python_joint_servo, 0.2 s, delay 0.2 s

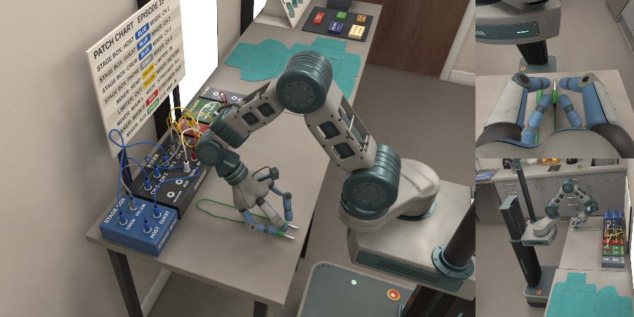R joints -53 53 33 112 -15 79 -28, 340 168 902, -70 4 -71, 54 68 -50, 30, tips 0 -25 158, 24 0 157, 0 25 158, -24 0 158. Torso joints 590. Base. Camera 215 845 1758, 24 -69 -68, -94 -35 2
arm.servo_j([-0.930, 0.916, 0.583, 1.955, -0.262, 1.379, -0.484])
arm.gripper.move(0.030)
arm.move_thumb(0.000, -0.025, 0.158)
arm.move_index(0.024, 0.000, 0.157)
arm.move_middle(0.000, 0.025, 0.158)
arm.move_ring(-0.024, 0.000, 0.158)
torso.move(0.590)
base.move(0.000, 0.000, 0.000)

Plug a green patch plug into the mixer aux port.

arm.servo_j([-0.923, 0.905, 0.608, 1.957, -0.241, 1.352, -0.503])
arm.move_thumb(0.000, -0.024, 0.157)
arm.move_index(0.025, 0.000, 0.157)
arm.move_middle(0.000, 0.025, 0.157)
arm.move_ring(-0.024, 0.000, 0.157)
